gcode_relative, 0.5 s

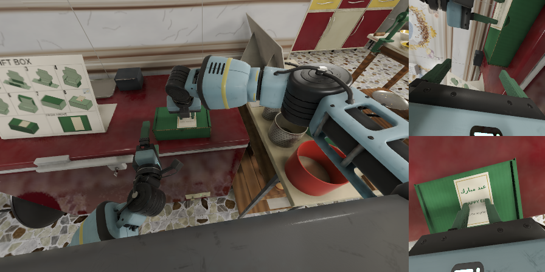R 622 -3 80, 35 -2 -94, -6 -100 0, 36. L 507 122 109, 100 3 -5, -5 1 -100, 110. Base. Head -8 52. Camera 170 -11 520, 61 -9 -79, -14 -99 0

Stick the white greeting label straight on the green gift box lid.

T1 G91 G1 X-10.5 Y0.2 Z15.3 A0.0 B0.0 C0.0 S36.5
